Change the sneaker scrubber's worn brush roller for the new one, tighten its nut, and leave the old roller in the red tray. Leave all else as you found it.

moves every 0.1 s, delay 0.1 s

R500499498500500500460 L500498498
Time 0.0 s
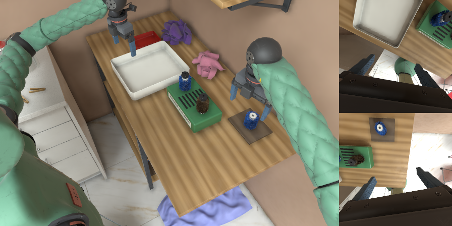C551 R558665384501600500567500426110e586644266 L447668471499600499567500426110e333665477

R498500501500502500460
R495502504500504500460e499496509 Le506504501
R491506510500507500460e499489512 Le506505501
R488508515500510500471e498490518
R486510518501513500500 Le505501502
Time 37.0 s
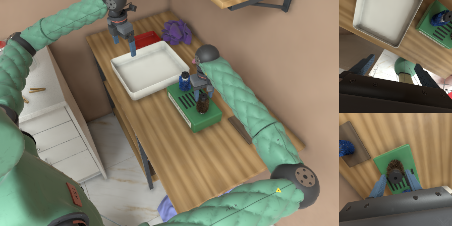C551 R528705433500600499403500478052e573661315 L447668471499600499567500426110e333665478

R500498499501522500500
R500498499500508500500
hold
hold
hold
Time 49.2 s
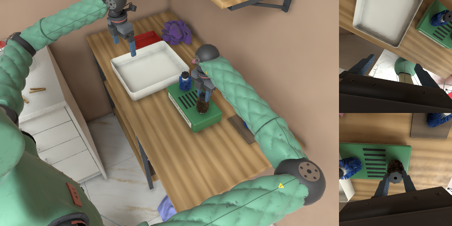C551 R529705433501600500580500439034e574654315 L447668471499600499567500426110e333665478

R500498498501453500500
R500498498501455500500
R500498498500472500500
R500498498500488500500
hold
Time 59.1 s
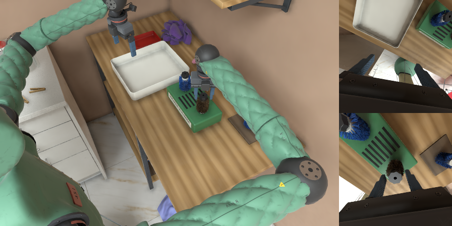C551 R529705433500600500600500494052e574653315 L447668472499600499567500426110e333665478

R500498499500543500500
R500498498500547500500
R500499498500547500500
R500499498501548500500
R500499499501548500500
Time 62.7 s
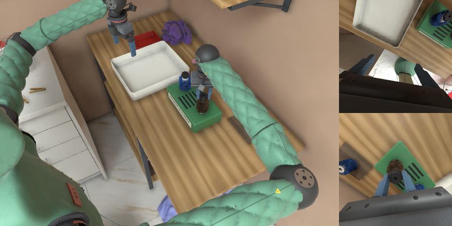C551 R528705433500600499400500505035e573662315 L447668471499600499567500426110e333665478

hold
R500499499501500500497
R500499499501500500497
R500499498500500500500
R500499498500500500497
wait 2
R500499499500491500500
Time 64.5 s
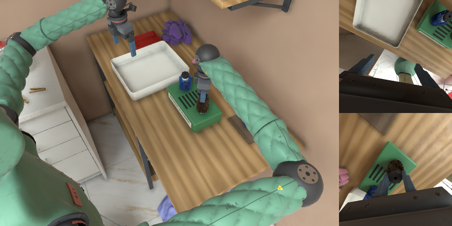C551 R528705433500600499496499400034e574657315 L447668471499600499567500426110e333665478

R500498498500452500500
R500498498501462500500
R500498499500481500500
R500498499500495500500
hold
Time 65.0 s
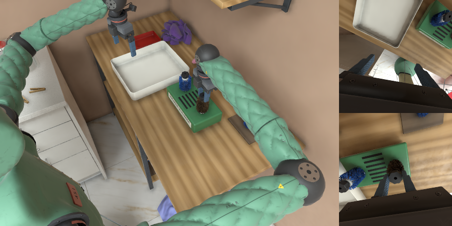C551 R528705433500600500546500411034e574655315 L447668471499600499567500426110e333665478

hold
hold
R499497499
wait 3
R500497499
hold
hold
R500497499500500500518
hold
hold
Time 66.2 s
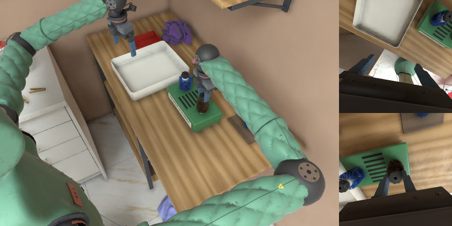C551 R528705433500600500546499411036e574655315 L447668471499600499567500426110e333665478

hold
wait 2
R500499499500500500497
hold
hold
R499498498501500500497
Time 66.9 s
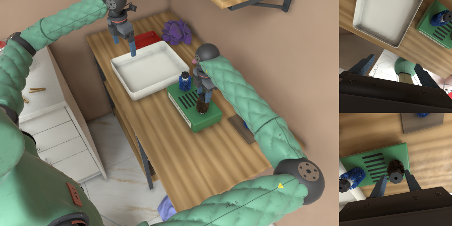C551 R529704433500600500546499411049e574655315 L447668471499600499567500426110e333665478

hold
R500498498500500500497
hold
R500499499500500500497
hold
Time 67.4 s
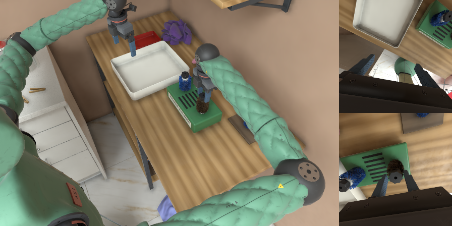C551 R528704433501600500546500411040e574655315 L447668471499600499567500426110e333665478

R500499499500500500497
R500498498
R500498498500500500497
hold
R499498499501500500497
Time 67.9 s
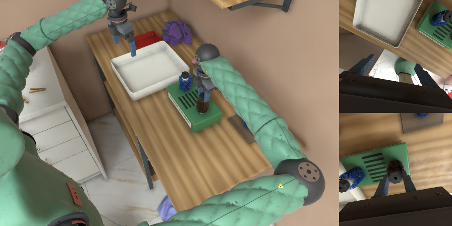C551 R529704433501600500546499411035e574655315 L447668471499600499567500426110e333665478

hold
R499498499500500500497
R500498499500500500497
R500498499500500500497
hold
R500498499500500500497
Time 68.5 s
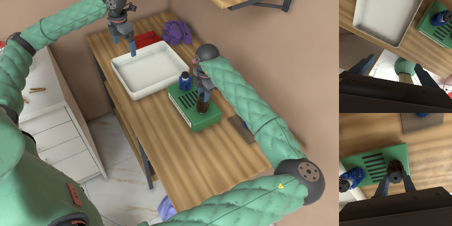C551 R529704433501600500546499411034e574655315 L447668471499600499567500426110e333665478

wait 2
R500498499500495500500
R500498498500487500500
R500498498501481500500
R500498498500479500500
R500498498500478500500
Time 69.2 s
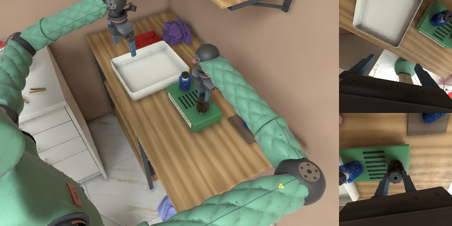C551 R529704433501600500566500425034e574655315 L447668472499600499567500426110e333665478

R500498498500479500500
R500498498500479500500
R500498498500479500500
R500498499500479500500
R500498499500479500500
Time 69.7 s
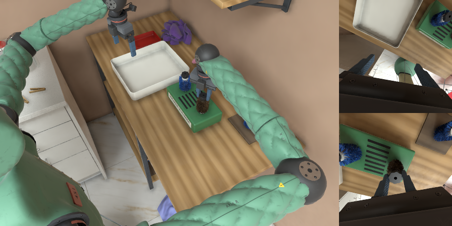C551 R529704433501600500589500455034e574654315 L447668471499600499567500426110e333665478

R500498498500478500500
R500498498500479500500
R500498498500479500500
R499498499500480500500
R499498499500487500500
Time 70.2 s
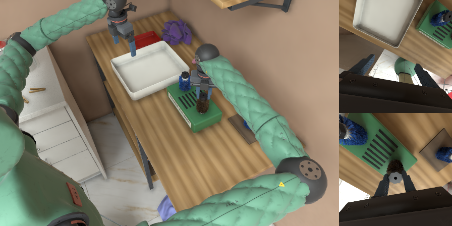C551 R529704433500600500600500492034e574653315 L447668471499600499567500426110e333665478

hold
hold
R500498499500500500518
hold
hold
hold
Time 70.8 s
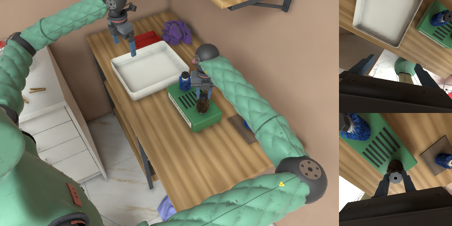C551 R529704433500600500600500496043e574653315 L447668471499600499567500426110e333665478

R500499498
hold
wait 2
R500498499500510500500
R500498498500529500500
R499499498500543500500
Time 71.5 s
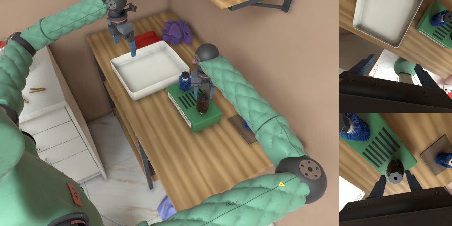C551 R529704433500600500600500491052e574653315 L447668471499600499567500426110e333665478

R499499498500546500500
R500499498500547500500
R500498498500548500500
R500498498500548500500
R500498499500548500500
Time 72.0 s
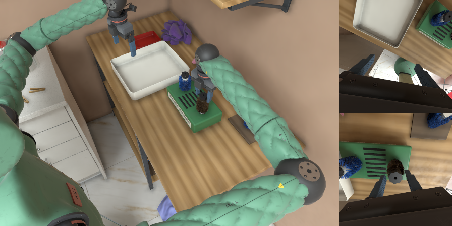C551 R528704432501600500555499416052e574655315 L447668471499600499567500426110e333665478

R500499499500547500500
R500499499500547500500
R500498499500548500500
R500498498500547500500
R499499498500547500500
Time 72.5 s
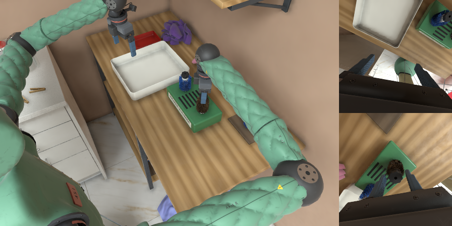C551 R528704433500600499480499402052e574657315 L447668471499600499567500426110e333665478

R499499498500547500500
R500498499500547500500
R500498499500547500500
R500499499500547500500
R500499498500547500500
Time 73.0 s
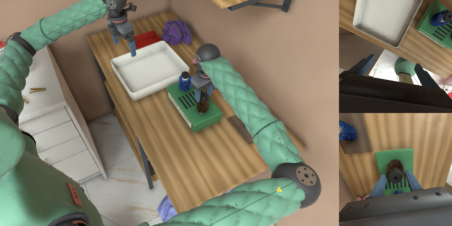C551 R528704433499600499409499459052e573661315 L447668471499600499567500426110e333665478

R500499498500541500500
R500498499500524500500
hold
R499498499
hold
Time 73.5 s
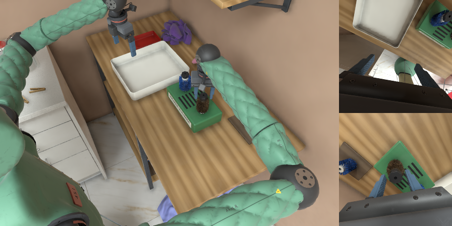C551 R528704433498600499400498504052e573662315 L447668471499600499567500426110e333665478

hold
hold
R500498498500500500497
hold
hold
R500499499500500500497
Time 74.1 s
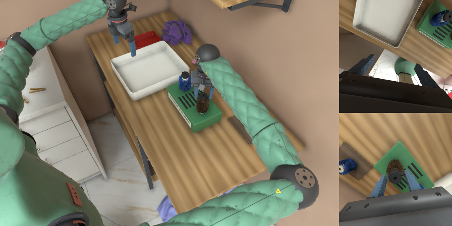C551 R528704433498600499400498504049e573662315 L447668471499600499567500426110e333665478

hold
R500499499500500500497
hold
R500498498500500500497
hold
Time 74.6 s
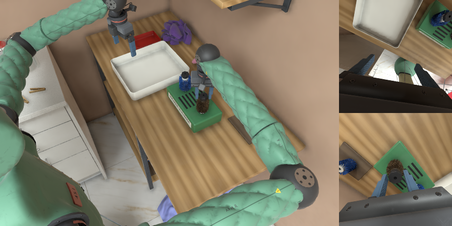C551 R528704433498600499400498504040e573662315 L447668471499600499567500426110e333665478

R500498498500500500497
hold
R500498499500500500497
hold
R499499499501500500497
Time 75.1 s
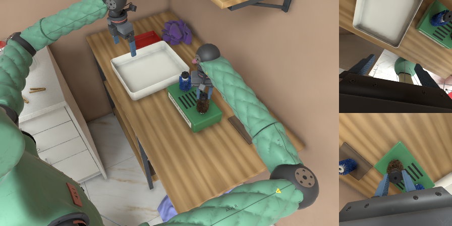C551 R528704433498600499400498504035e573662315 L447668471499600499567500426110e333665478

hold
R500499499500500500497
R500498499500500500497
R500498499500500500497
hold
R499498499501500500497
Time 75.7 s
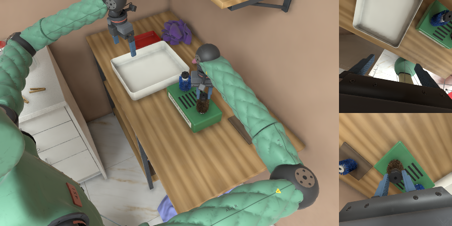C551 R528704433499600499400499504034e573662315 L447668471499600499567500426110e333665478

hold
hold
R500498499500492500500
R500498499500475500500
R500498499500460500500
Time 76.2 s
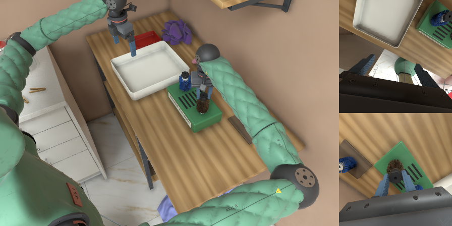C551 R528704433499600499400499495034e573662315 L447668471499600499567500426110e333665478

R500498498501453500500
R500498498501451500500
R500498498500452500500
R500498498500451500500
R499498498500452500500
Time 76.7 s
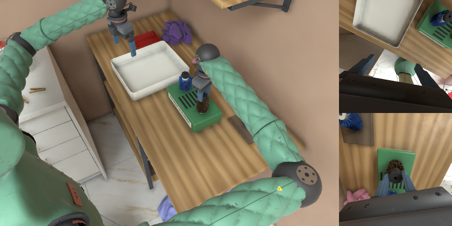C551 R528704433500600499437499422034e574659315 L447668472499600499567500426110e333665478

R500498498500452500500
R500498498500452500500
R500498498500452500500
R500498499500452500500
R500498499500452500500
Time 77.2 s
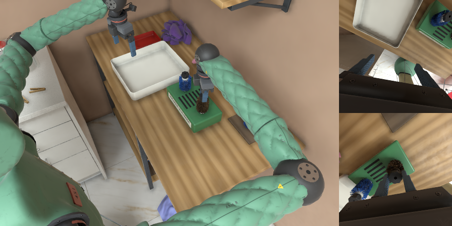C551 R528704433501600499520499402034e574656315 L447668472499600499567500426110e333665478

R500498499500452500500
R500498498500453500500
R500498498500452501500
R500498498500452501500
R499498498501452500500
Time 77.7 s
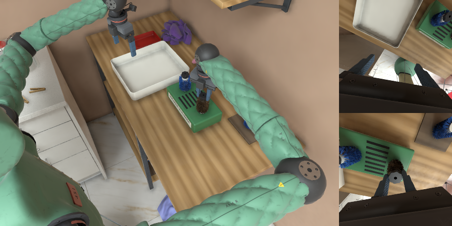C551 R529704433500600500588499452034e574654315 L447668472499600499567500426110e333665478

R499498499501459500500
R499498499500476500500
hold
hold
R500498498500500500500
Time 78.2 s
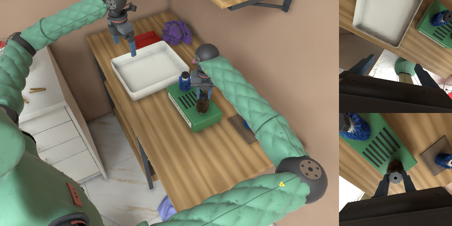C551 R529704433501600501600499497034e574652315 L447668472499600499567500426110e333665478

R500497498
hold
hold
R500498498500500500518
hold
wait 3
